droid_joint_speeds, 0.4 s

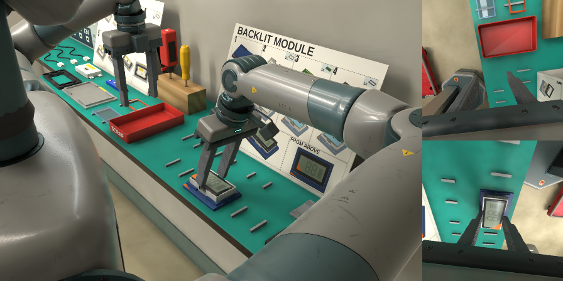R joints 94 -13 -91 92 -83 71 1, 397 294 41, -14 27 -95, -97 -23 7, 49. L joints -60 82 90 127 105 -116 -45, 319 541 147, 0 0 -100, 97 23 0, 70. Torso joints 604. Camera 90 -356 550, 37 78 -50, 90 -43 -1

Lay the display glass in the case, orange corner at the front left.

[0.05, 0.00, -0.05, 0.15, -0.19, -0.08, 0.16, 0.68, 0.00, 0.00, 0.00, 0.00, 0.00, 0.00, 0.00, 0.45, 0.000]
